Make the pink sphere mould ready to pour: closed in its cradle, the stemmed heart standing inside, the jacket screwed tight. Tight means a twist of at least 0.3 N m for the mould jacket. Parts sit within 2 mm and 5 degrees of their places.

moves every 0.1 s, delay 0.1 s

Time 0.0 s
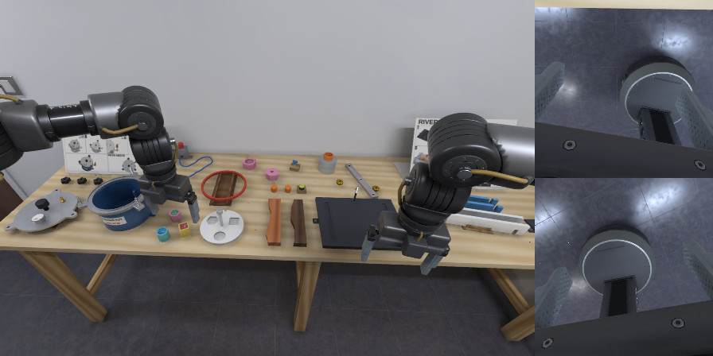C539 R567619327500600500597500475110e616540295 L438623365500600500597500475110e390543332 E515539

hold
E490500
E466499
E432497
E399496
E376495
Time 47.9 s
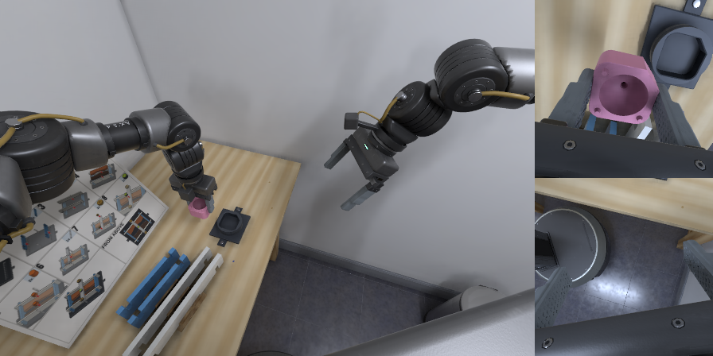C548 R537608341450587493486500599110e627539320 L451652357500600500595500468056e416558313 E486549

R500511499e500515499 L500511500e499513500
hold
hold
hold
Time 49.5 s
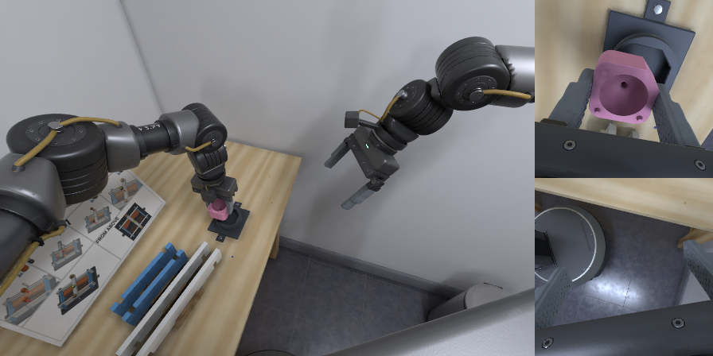C548 R537607341450587493486500599110e627538320 L465653356499600500595500469056e428560314 E486549

L512510499501500500500
L509509499
L503506499
hold
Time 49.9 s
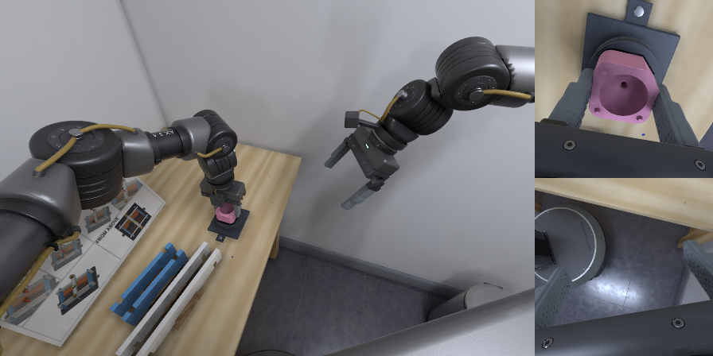C548 R537607341450587493486500599110e627538320 L469656356500600500595501469056e432563314 E486549

hold
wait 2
L501500500
hold
L500502500
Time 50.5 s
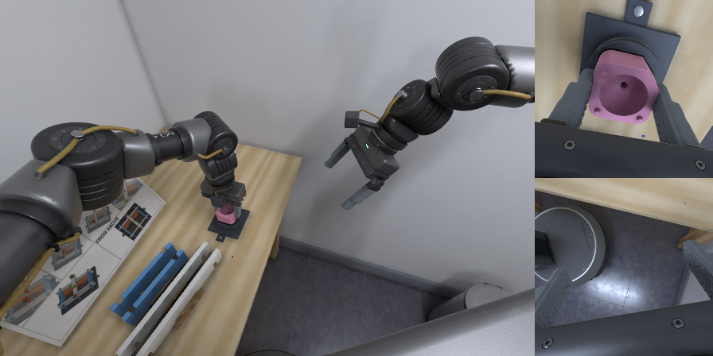C548 R537607341450587493486500599110e627538320 L470657356500600500595501469056e433564314 E486549

hold
L500502500
L500502500
L500502499
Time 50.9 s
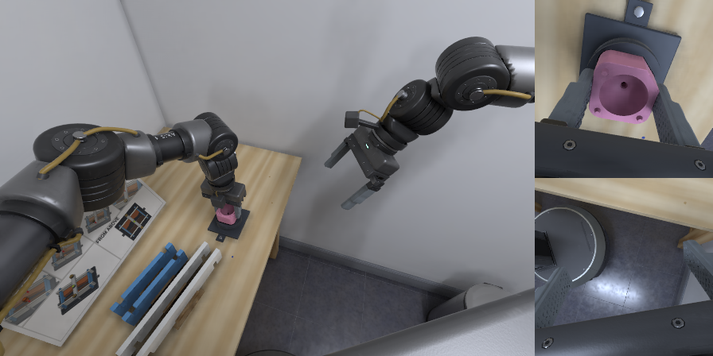C548 R537607341450587493486500599110e627538320 L470657356500600500595501469056e433564314 E486549

L500504499
L500505499
L500500500500500500500
L500500500499500500500
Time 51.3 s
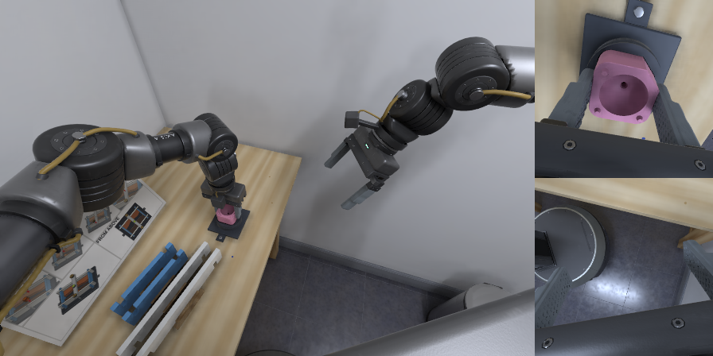C548 R537607341450587493486500599110e627539320 L470658356499600501595501469056e433564314 E486549

hold
hold
hold
hold
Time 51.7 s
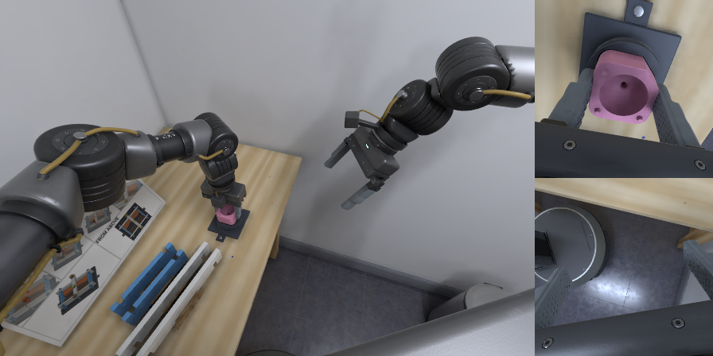C548 R537607341450587493486500599110e627538320 L470658356499600500595501468056e433564314 E486549

hold
L499500499
hold
L499500498
hold
